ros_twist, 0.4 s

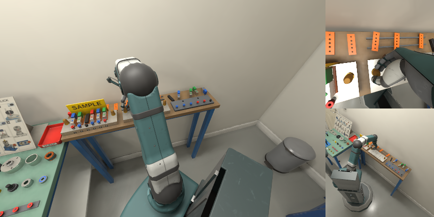R 515 -198 60, -6 60 -80, 9 -80 -60, 22, tips 15 30 124, 24 65 125, 7 69 125. Base. Head -53 44. Camera -11 108 600, 43 -57 -69, -80 -60 0

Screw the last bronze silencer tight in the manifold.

twist: {linear: {x: -0.008, y: 0.003, z: 0.000}, angular: {x: -0.01, y: 0.00, z: -2.03}}
gripper: {position: 0.008}
thumb: {thumb_x: 0.000, thumb_y: -0.011, thumb_z: 0.007}
index: {index_x: 0.000, index_y: 0.002, index_z: 0.000}
middle: {middle_x: 0.001, middle_y: 0.007, middle_z: 0.005}
cmd_vel: {linear: {x: 0.000, y: 0.000}, angular: {z: 0.000}}
head: {pan: 0.00, tilt: 0.00}
